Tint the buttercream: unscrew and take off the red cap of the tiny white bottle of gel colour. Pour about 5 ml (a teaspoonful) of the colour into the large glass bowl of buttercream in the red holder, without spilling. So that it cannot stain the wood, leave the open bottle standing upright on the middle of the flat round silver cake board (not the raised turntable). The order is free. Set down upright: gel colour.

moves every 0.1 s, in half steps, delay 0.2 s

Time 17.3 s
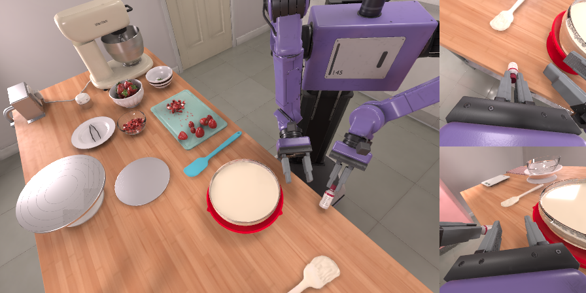C551 R544654335502531405400500498050e535555400 L568659331460573445419500558013e664580363

L495494496517494489500
L492492493522492484500
L491492490527494482500
L493492489528498480500
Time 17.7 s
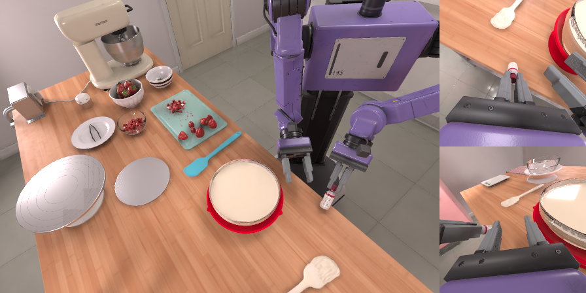C551 R544654334502531405400500498050e535555400 L568659330465579449417500556013e663582362

L495494490526506479500
L493492489522516478500
L494494487522522480500
L494494487520526479500
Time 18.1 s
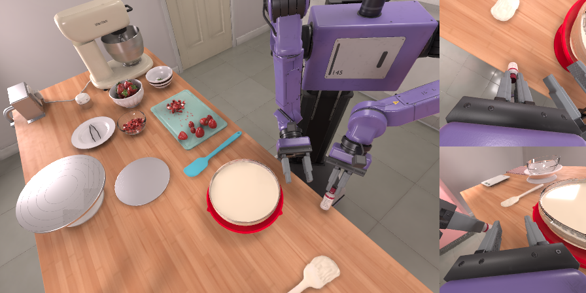C551 R544655334502531405400500498050e535555400 L566658328476590464418501557013e658584362

L494496487520526479500
R504502499 L492496487520526479500
R513506498500504500500 L492496487520526479500
R528512497500512500500 L491498489519526481500e444542508
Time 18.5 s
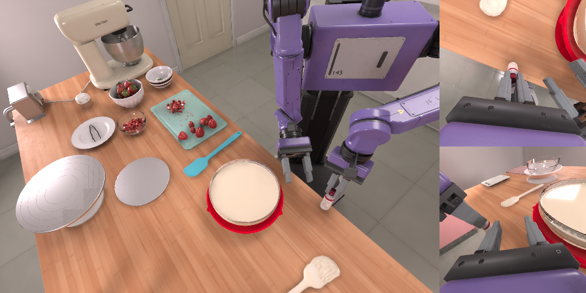C551 R544655334502531405400500498050e535555400 L565657325484597479428503570013e651589362

R553522493499524502500 L491498489519526481500e435544516
R573532491500532500500 L493500489517524482500e432544521
R586538489500538500500 L494500492513518486500e436530527
R585538493502538501500 L498500495508512490500
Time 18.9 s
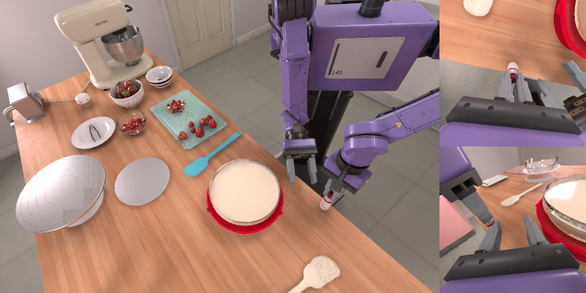C551 R550657333493530405400500508050e543559394 L563656323495600494441502581013e640597365

R568532498502530501500 L496500499504506495500
R546522501502520501500 L498498499
R523510500500510500500
hold
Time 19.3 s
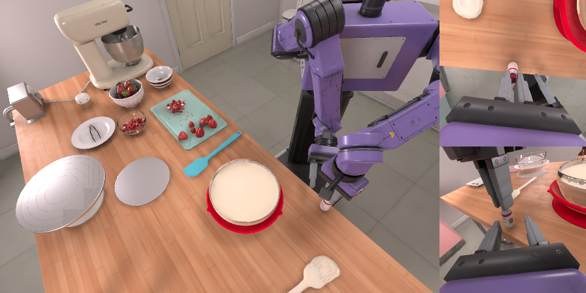C551 R564664332472531409404499529050e554568388 L563656322500600500448500585013e633600368

hold
hold
hold
R498500499500500500503
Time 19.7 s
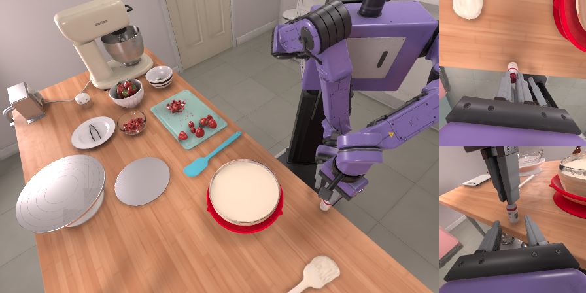C551 R566665332470531410405500532050e555569387 L563656322500600500448500585013e633600368

R496500492
R495500484500500500494
R490502469
R485504459
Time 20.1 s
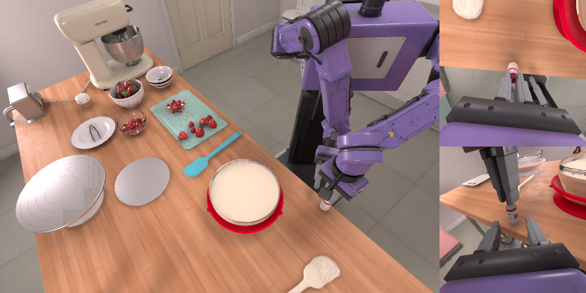C551 R566665331470531410405500532047e554569387 L563656322500600500448500585013e633600368

R481504451e483508494
R483502452500500500497
R488502462500500500507
R490500473
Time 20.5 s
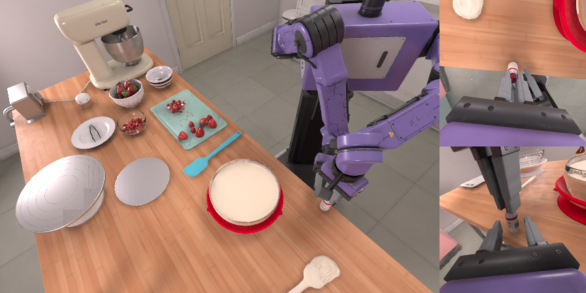C551 R563665322470531410405500532044e552570386 L563656322500600500448500585013e633600368

hold
hold
hold
R502500501500500500486
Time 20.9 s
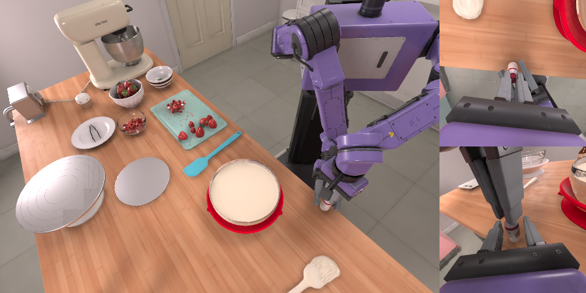C551 R561666319469531410405499532044e550571385 L563656322500600500448500585013e633600368

hold
R500500500
hold
R500500500500500500488
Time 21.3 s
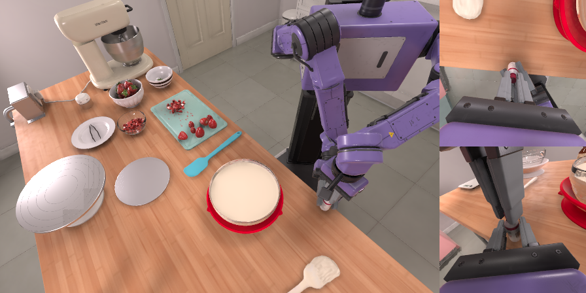C551 R562666319469531410405499532030e550571385 L563656322500600500448500585013e633600368

hold
hold
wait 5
L500500500500456500500
L500498500500412500500
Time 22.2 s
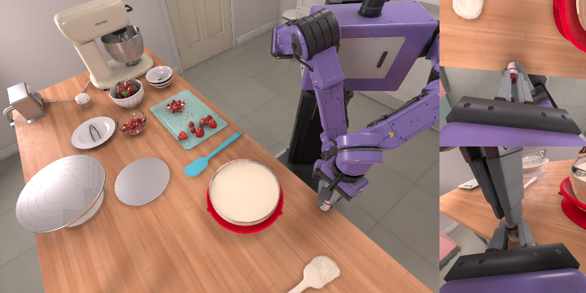C551 R562666319469531410405500532025e550571385 L563656322500600500448500585013e633600368

L500498500500380500500
L500498500500374500500
L502498501500374500500
L502498501500376500500e501488503
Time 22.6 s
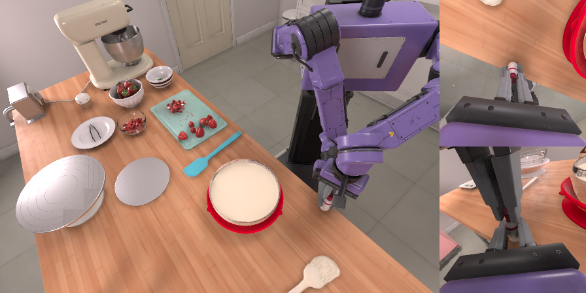C551 R562666319470531410405500532025e550571385 L563656322500600500412500547013e633597368

L502498501500376500500
L502498501500376500500
L502498501501376498500
L502498501501376498500
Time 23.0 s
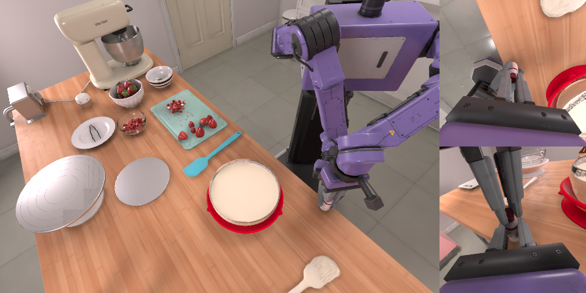C551 R562666319470531410405499532025e550571385 L563656322499600500405499469013e633594369

L502498501501374498500e496492507
L502498501501374498500
L504498501501376498500
L502498501501376498500
